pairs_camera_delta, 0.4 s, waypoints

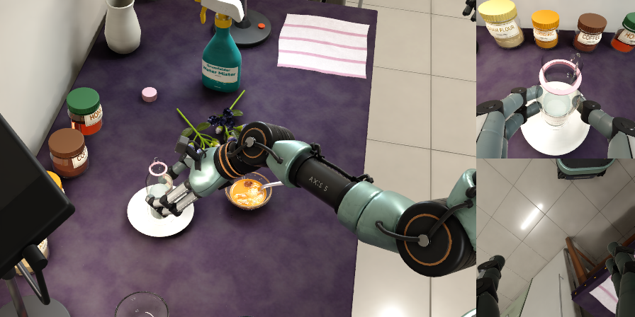R 541 -331 1499, -4 67 74, -82 40 -41, 126, tips 0 -75 146, 12 74 147, -12 74 147. L -134 57 1245, -76 33 56, 18 -72 67, 37, tips 0 30 145, 12 -24 146, -12 -25 147. Camera 1037, 4 -67 -74

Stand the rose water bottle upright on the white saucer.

R: position x=+0 y=+1 z=+1 | L: position x=+0 y=+0 z=+0 rotation rx=+0.1 ry=-0.5 rz=+0.6 grip=+7 thumb thumb_x=+0 thumb_y=+4 thumb_z=+0 index index_x=+0 index_y=-4 index_z=+0 middle middle_x=+0 middle_y=-4 middle_z=+0
